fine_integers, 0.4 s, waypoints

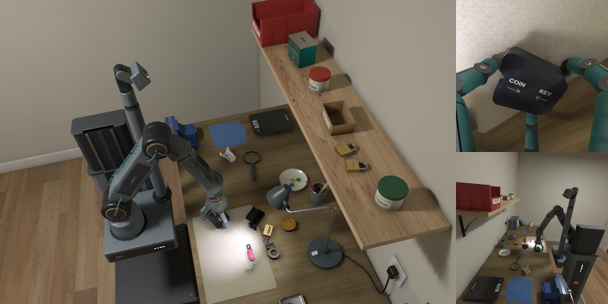R 104 392 17, 0 0 -100, -94 -33 0, 96, tips 0 -56 147, 49 28 147, -48 28 147. Camera 1049 348 1469, -67 9 -74, 21 97 -8
10381,39236,1731,25644,-18105,-1,9619,0,-5588,14672,4921,2797,14655,-4844,2769,14658

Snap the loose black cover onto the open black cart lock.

10349,39104,5676,25701,-18147,-46,9621,0,-5646,14651,4873,2784,14657,-4849,2798,14661
